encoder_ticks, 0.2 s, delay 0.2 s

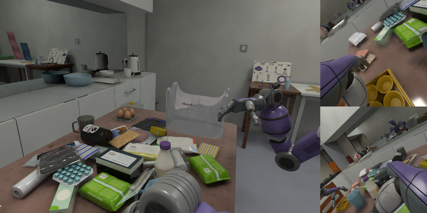R joints 60 15 3 138 -109 86 -120, 431 -31 217, -15 91 -38, 97 20 10, 96, tips 15 -12 123, 21 106 124, 4 106 125, -13 107 122. L joints 46 58 18 102 51 -86 15, 507 494 65, 0 0 -100, -96 -27 0, 96, tips 15 32 110, 21 -125 111, 4 -125 112, -13 -125 110. Torso joints 263. Base. Camera 302 670 465, 52 -79 -31, -83 -56 4
2730,2223,2079,3619,809,3031,681,96,15,-12,123,21,106,124,4,106,125,-13,107,122,2576,2713,2249,3211,2625,1070,2218,96,15,32,110,21,-125,111,4,-125,112,-13,-125,110,263,0,0,2048

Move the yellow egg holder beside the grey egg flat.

2730,2223,2079,3619,809,3031,681,96,15,-12,123,21,106,124,4,106,125,-13,107,122,2523,2673,2247,3201,2582,1132,2205,96,15,28,113,21,-121,114,4,-123,113,-13,-125,110,263,0,0,2048
